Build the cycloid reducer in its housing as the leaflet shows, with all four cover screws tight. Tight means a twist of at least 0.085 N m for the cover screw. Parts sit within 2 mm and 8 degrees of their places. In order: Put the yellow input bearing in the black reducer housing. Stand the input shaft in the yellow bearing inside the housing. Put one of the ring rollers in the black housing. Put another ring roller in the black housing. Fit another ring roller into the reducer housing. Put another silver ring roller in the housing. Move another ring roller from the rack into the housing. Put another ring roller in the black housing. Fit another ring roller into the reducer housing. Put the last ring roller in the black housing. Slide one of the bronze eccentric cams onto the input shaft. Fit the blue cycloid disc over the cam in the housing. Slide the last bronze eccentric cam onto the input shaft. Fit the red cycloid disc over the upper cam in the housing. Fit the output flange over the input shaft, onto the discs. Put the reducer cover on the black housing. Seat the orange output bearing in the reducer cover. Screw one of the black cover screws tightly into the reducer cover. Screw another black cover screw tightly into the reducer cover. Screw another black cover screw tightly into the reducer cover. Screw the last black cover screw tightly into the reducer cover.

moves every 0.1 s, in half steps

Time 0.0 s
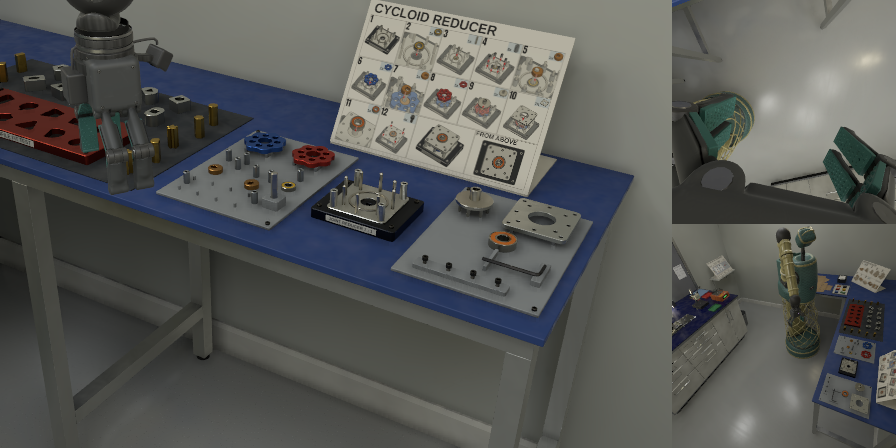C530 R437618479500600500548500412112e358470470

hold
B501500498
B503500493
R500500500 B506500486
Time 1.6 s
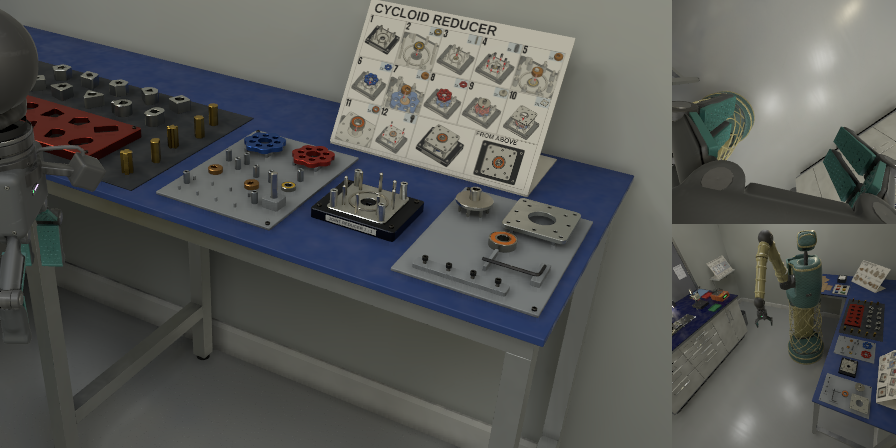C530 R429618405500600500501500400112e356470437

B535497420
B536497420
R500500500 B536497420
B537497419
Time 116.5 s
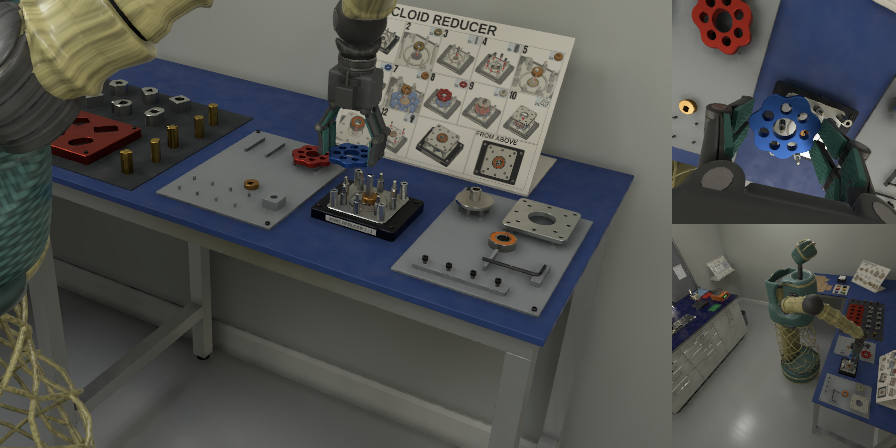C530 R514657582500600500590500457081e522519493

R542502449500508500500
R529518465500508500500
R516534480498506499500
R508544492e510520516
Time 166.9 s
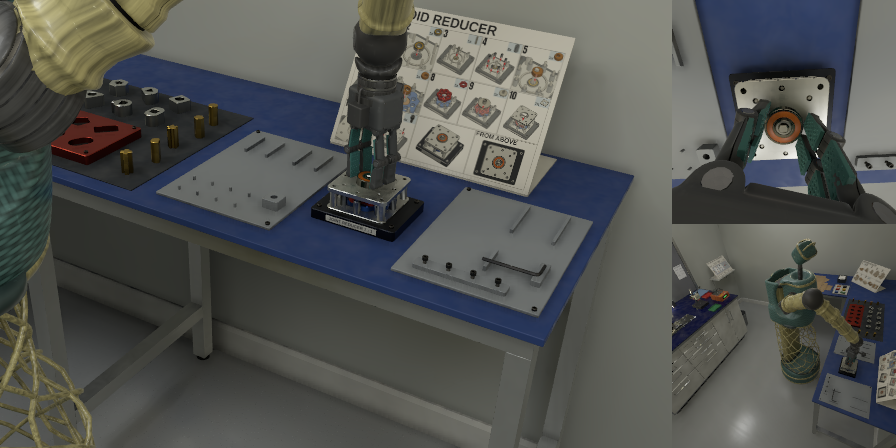C530 R521662574501600500566500425045e517512496

hold
R498502500e507508494
R498504500e507510496
R498506500e504508501
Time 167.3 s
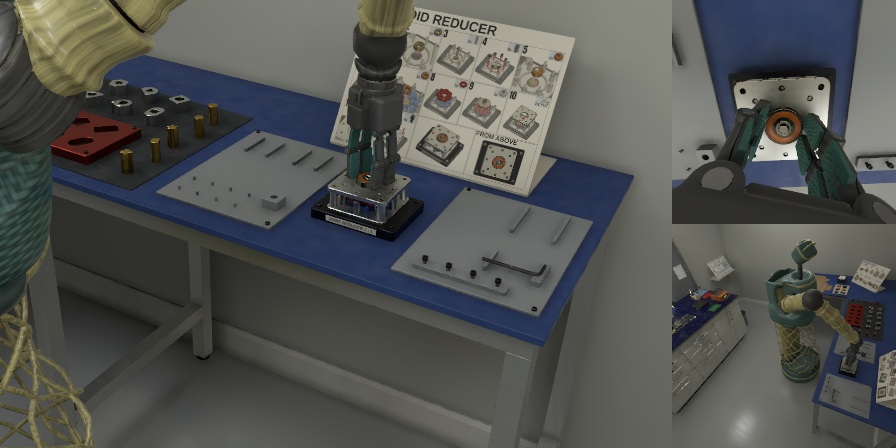C530 R521663574501600500567499425045e518513496

R498506500500500502514e502504501
R498504500500500500509e502502501
R498500500500500500500e502502500
hold
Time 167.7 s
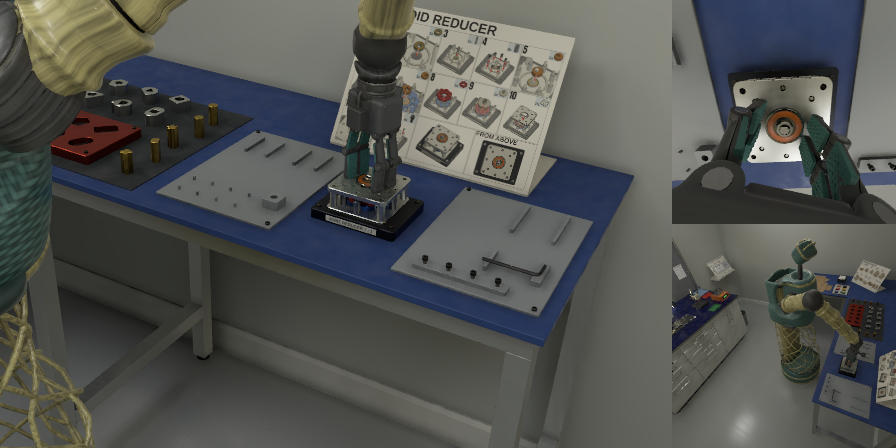C530 R520663574500600500567500425054e518514496

hold
hold
hold
R500478500500498500500
R503460495500492500468
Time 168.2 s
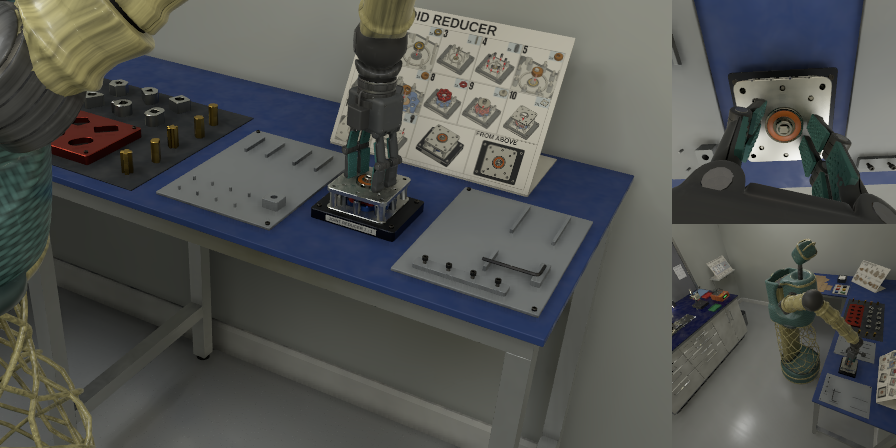C530 R521662574500600500567500426054e518513495

R508462482500480500500
R517478465500470500500
R530496444500464500500e524514425
R539508427500462500500e529522413
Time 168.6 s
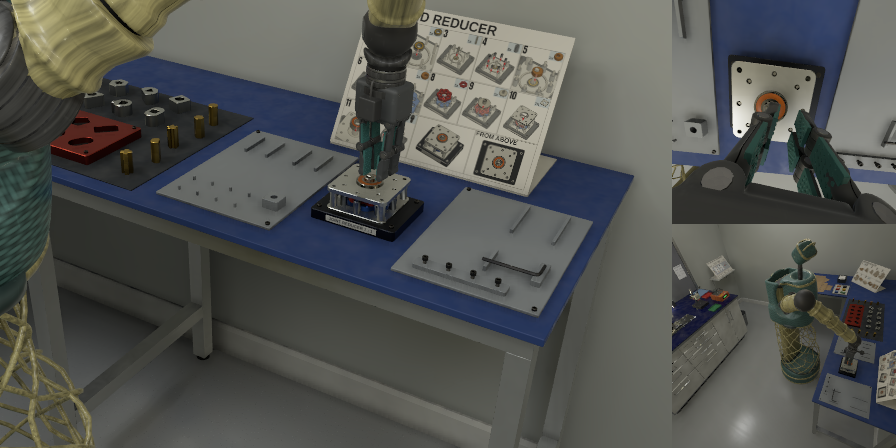C530 R525656566500600500581500441022e521512482

R541514419500464500500e527524412
R538518417500464500500e523526413
R537522420498464500500e519530415
R537526422498464499500e516532420
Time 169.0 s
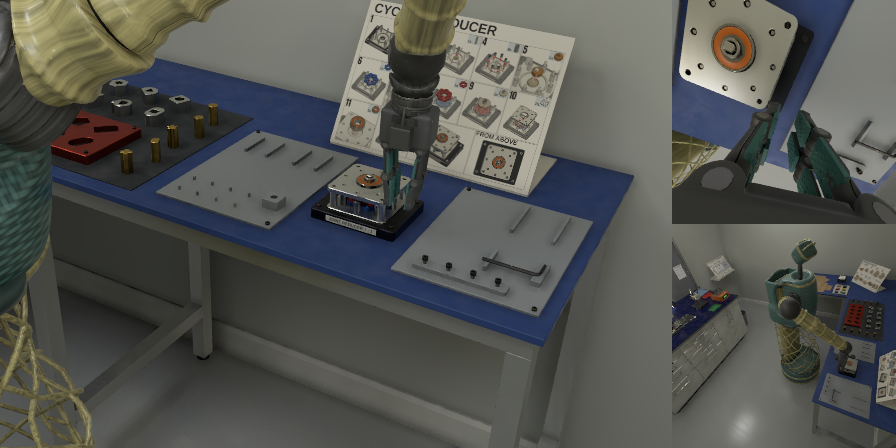C530 R533660548500600500594500466022e526519462

R536532426500462498500
R532536433500462500500
R522536452500464500500
R512532471498466499500
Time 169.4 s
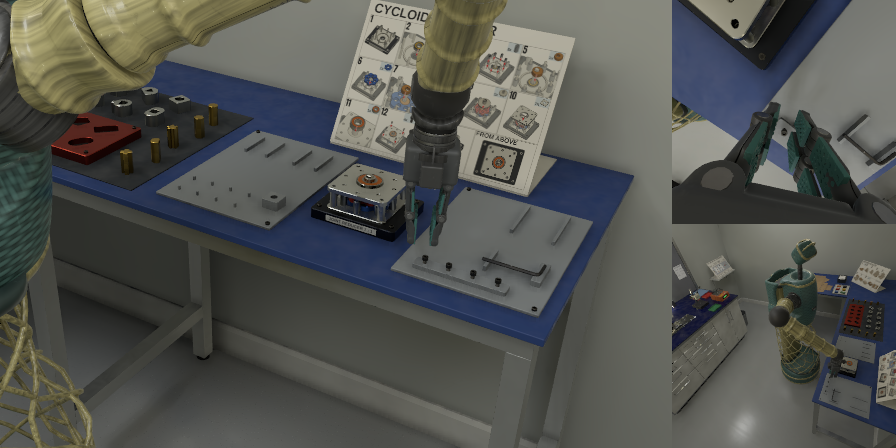C530 R540668534500600501600500494022e529526448

R505520487498480499500
R501506498500494498500e503508495
hold
R498498500500500500500
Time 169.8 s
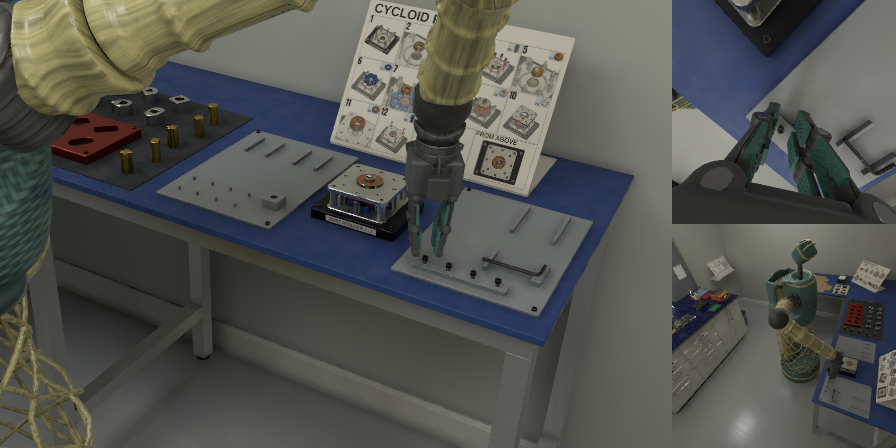C530 R541671532501600500600499503022e530528447

hold
hold
hold
hold
R498506500
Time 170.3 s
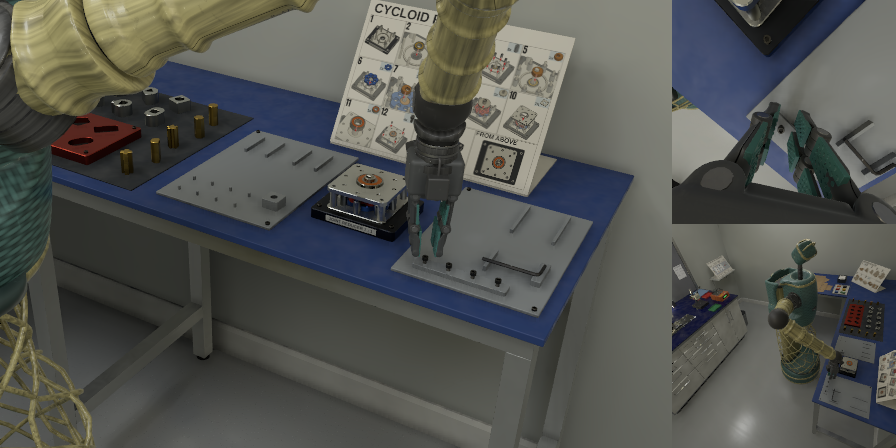C530 R541671532500600500600500503022e530528447

R498514500
R499514502
R500510502
R500506500
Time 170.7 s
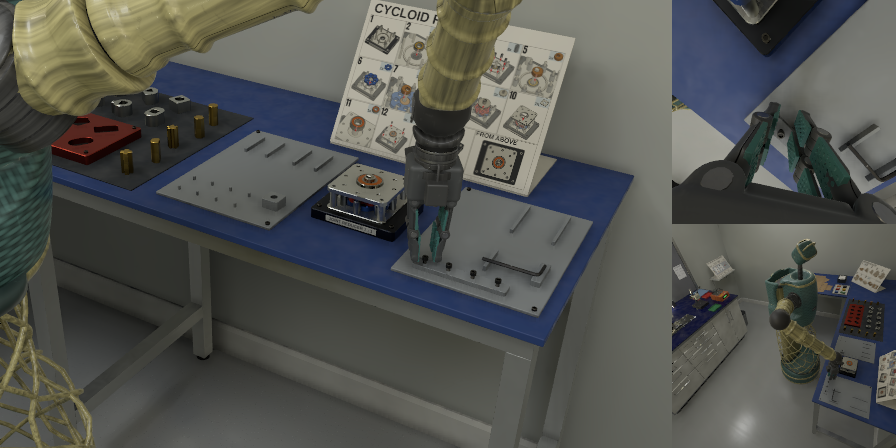C530 R541673532500600500600500503022e531529449

hold
R500500500
R500500500500500500478
hold
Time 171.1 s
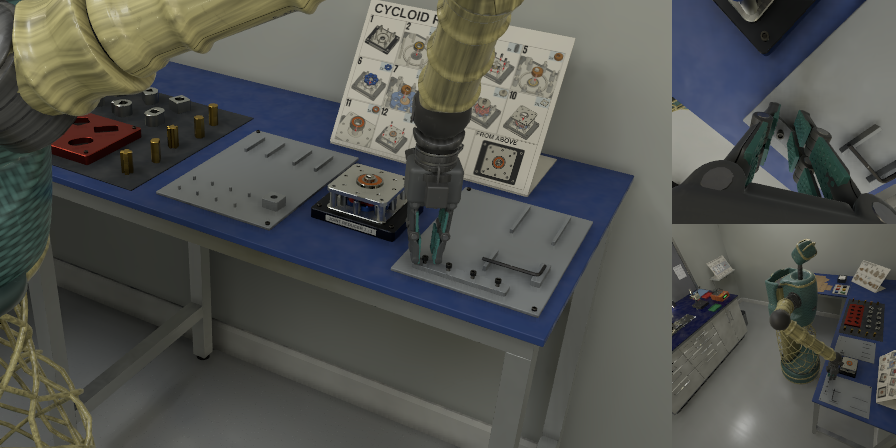C530 R541674532500600500600500503022e531530449

hold
hold
hold
hold
R498478500
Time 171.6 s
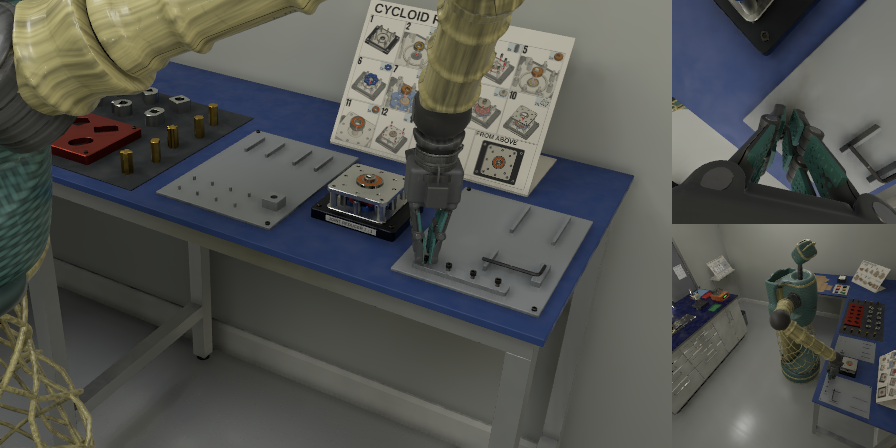C530 R541674532500600500600500503009e531530449

R498456499
R498446499e485478471
R498448499e487484470
R500468500
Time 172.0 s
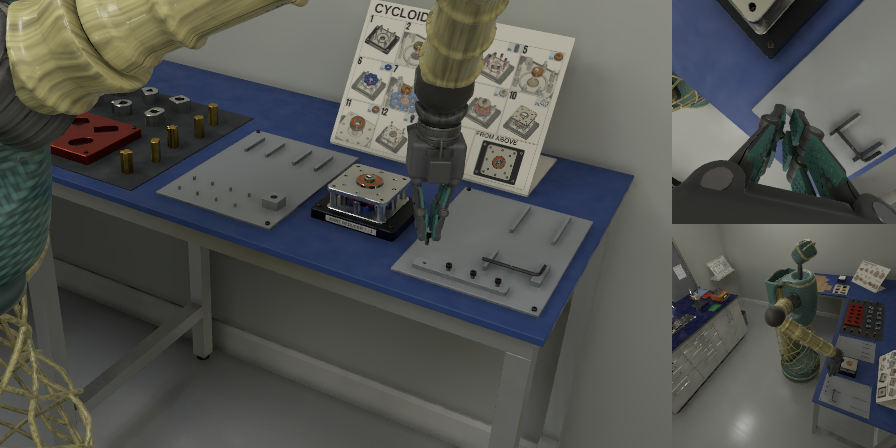C530 R541663532501600500600499503009e528525443

hold
R500500502
hold
R497498503500498500500
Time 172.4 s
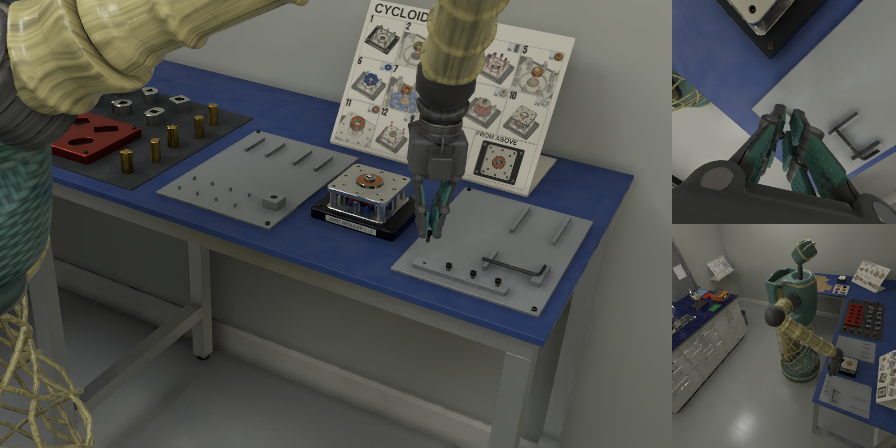C530 R541662532500600500600500503009e528525443

R492496510500486500500
R486492520500472500500
R481490525500456500500e504506507
R480490527500442500500e506508507
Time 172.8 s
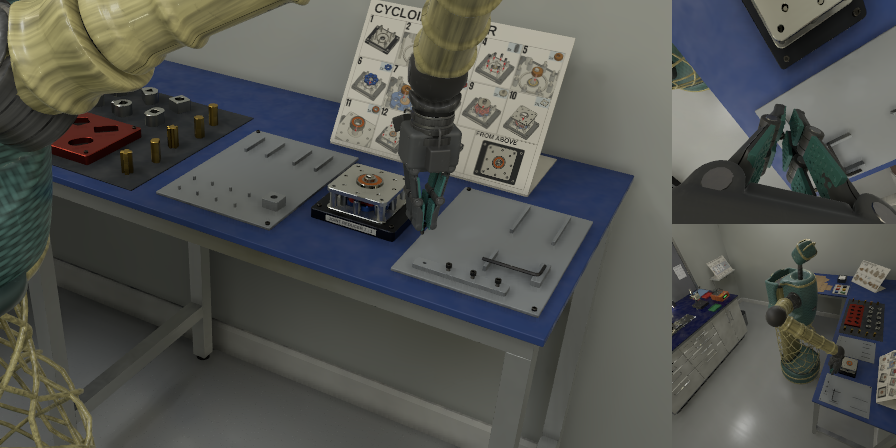C530 R538661536500600500596500529009e528525445

R478490528500434500500e508510506
R476490530500434500500e508512508
R474490531502434500500
R475488533502432500500
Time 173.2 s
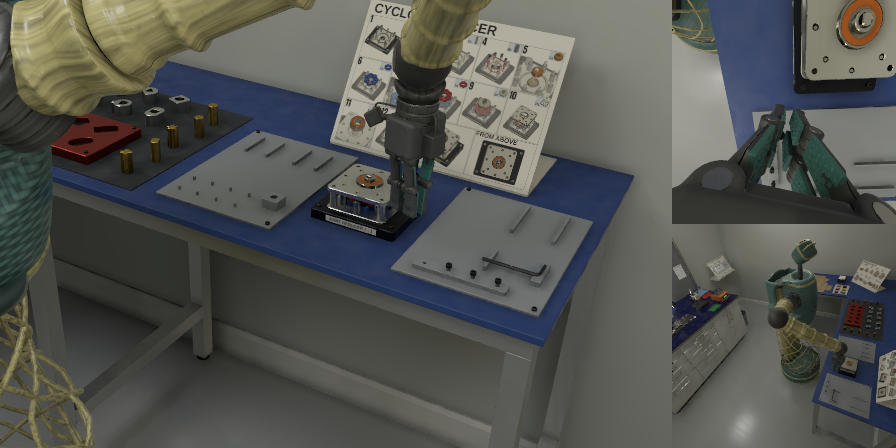C530 R534659542500600500574500567009e530527447

R475486533500434500500e504504518
R475486533500434500500e506508517
R475488533500434500500e506508517
R477490532500434502500e506508519
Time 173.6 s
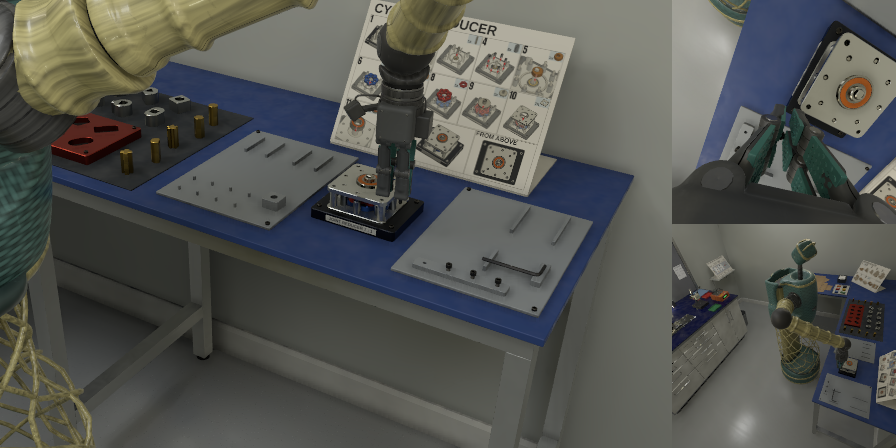C530 R528656549500600500525500597009e531528451

R478494530500434502500e506510519
R478496528500434500500e506510519
R479502525502436500500e506512519
R485508522502444500500e508514517
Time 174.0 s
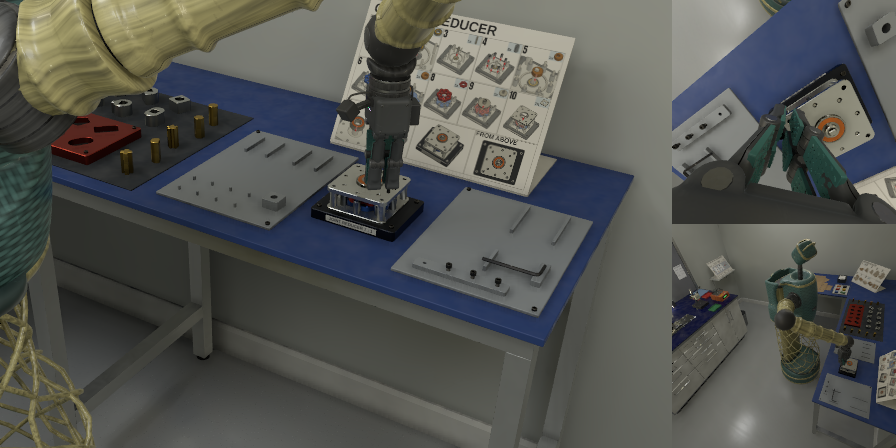C530 R524656555500600500477500597009e532530456

R489518515500462500500
R494522508500480500500
R497516505
R499504502
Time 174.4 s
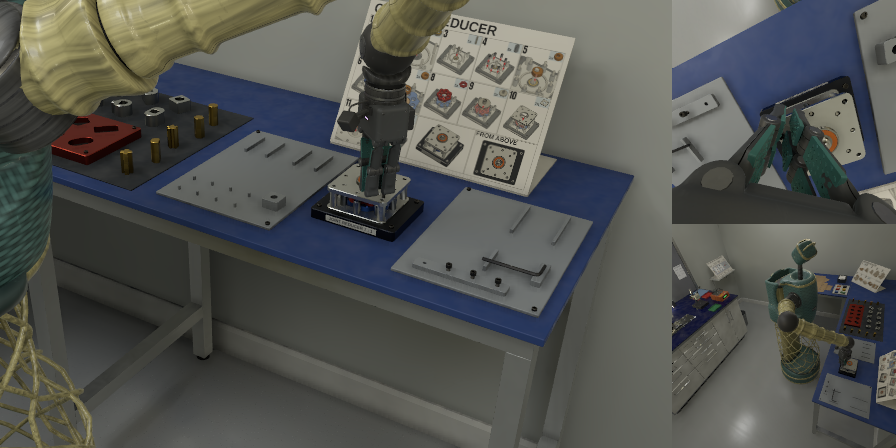C530 R523659557500600500463500593009e533532460

R498498500500500500500
hold
hold
R500500498
R500502498
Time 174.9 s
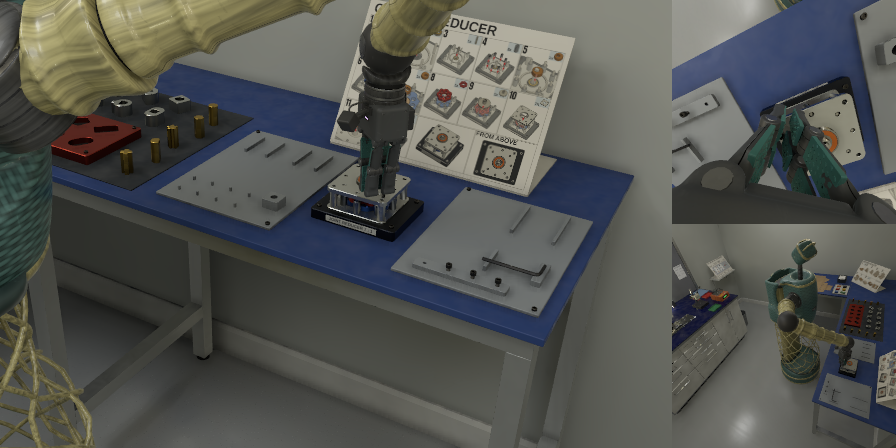C530 R523659557500600500463500593009e533532459

R500506500
R498510500
R498508500
hold
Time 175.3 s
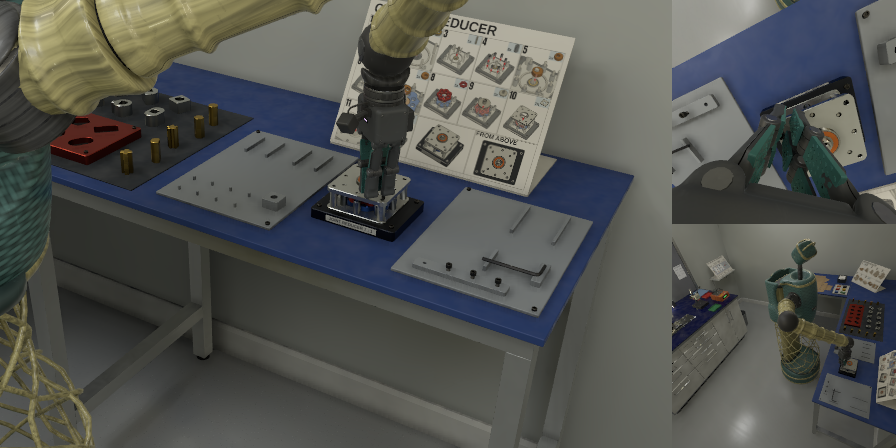C530 R523660557501600500463500593009e533532460

hold
R500506498
hold
hold
R500506498
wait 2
R498504499
hold
R497504497
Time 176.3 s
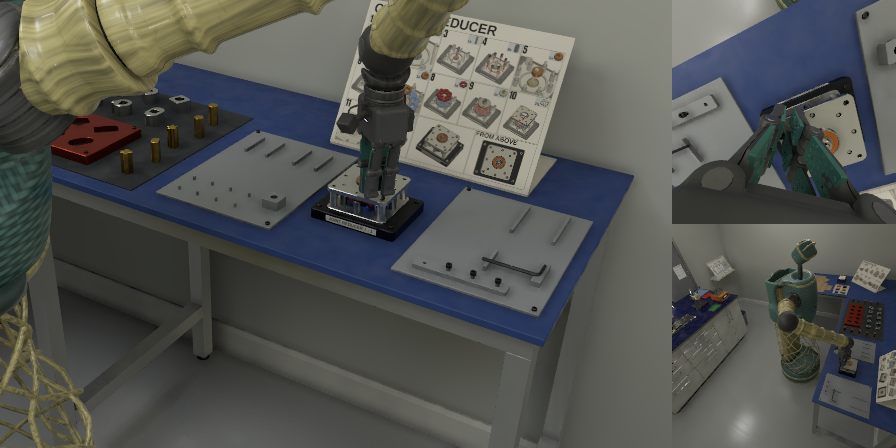C530 R523660556500600501463499593009e533532460

R499504494
R501504494
R503500497
R504500501
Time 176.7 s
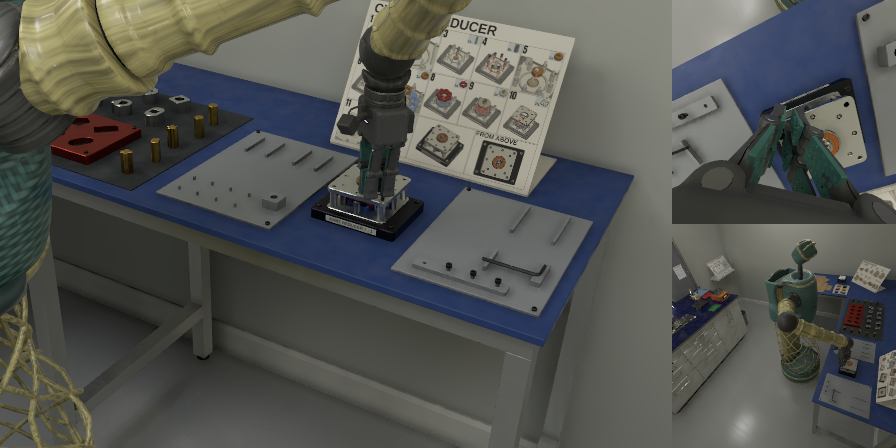C530 R522660556499600501463499593009e534533459

R503500503
R499502502
R498502499
hold
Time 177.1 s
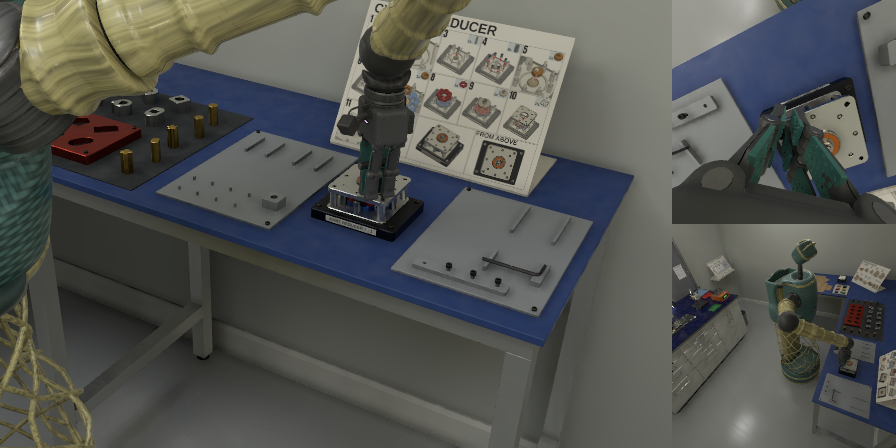C530 R522661556500600500463500593009e533533460

R501498498
hold
hold
R500508498
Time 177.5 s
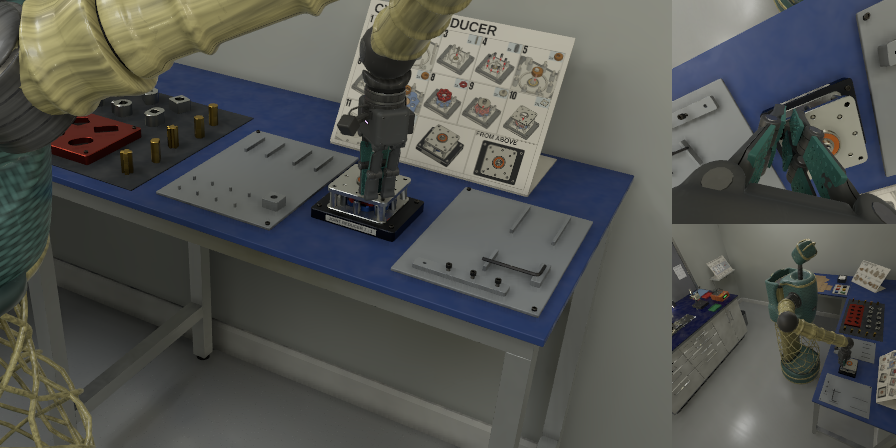C530 R523661556499600501463499593009e534533459

R500514500500506498500
R500512502500534498500e501502512
R501506504498564499500e498492517
R501504506498578500500
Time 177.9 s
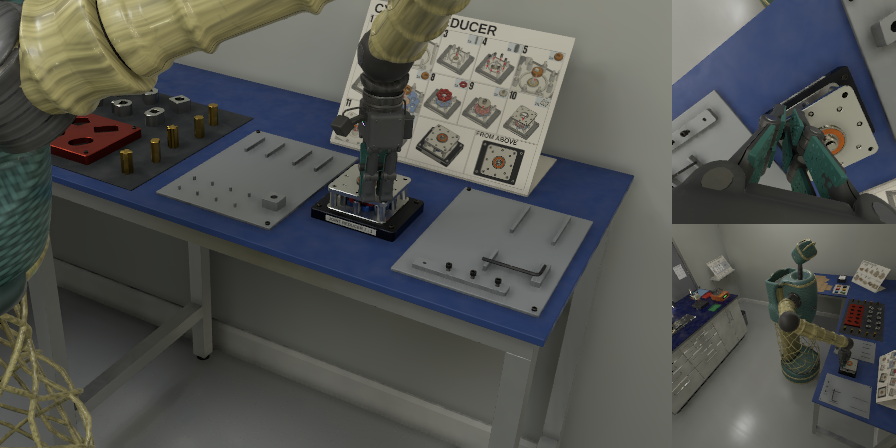C530 R522662557500600501487499599009e533533462

R501504506500576500514
R503504503500548500503
hold
R506500509
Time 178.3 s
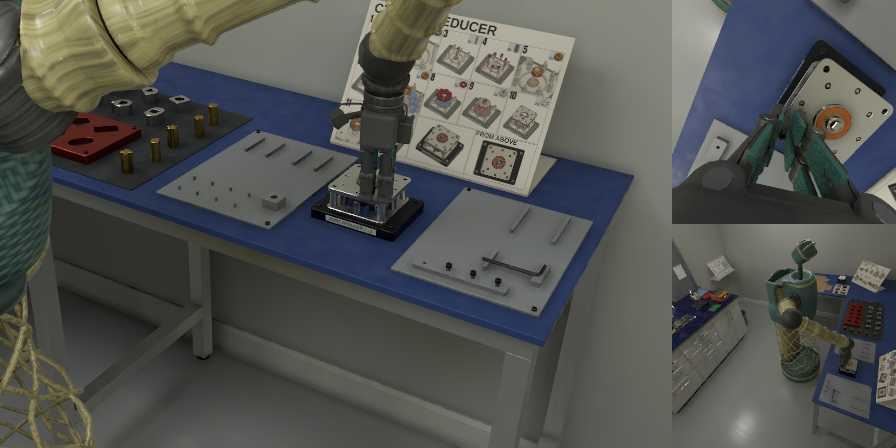C530 R522663558500600501523499597012e532530465

R506500517e503506514
R488500519e500502518
R469500517e496494519
R469498507502500500500e497494505
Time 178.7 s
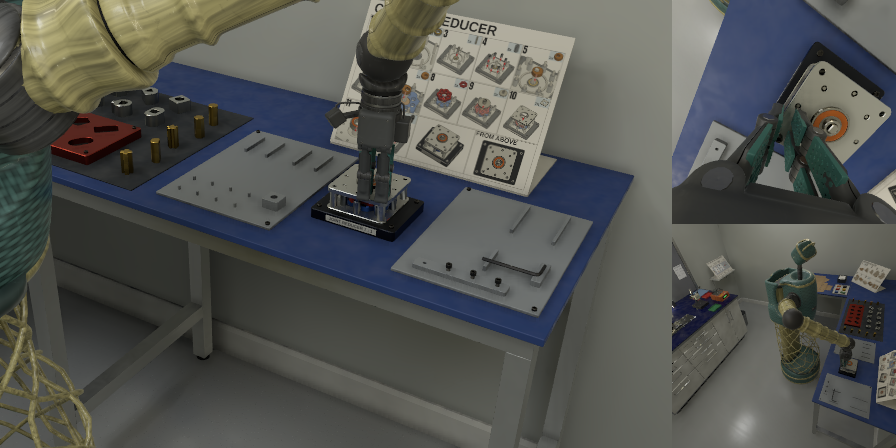C530 R520663559500600500523500597014e532530468

R484496491
R514498482
R537500481
R536502498
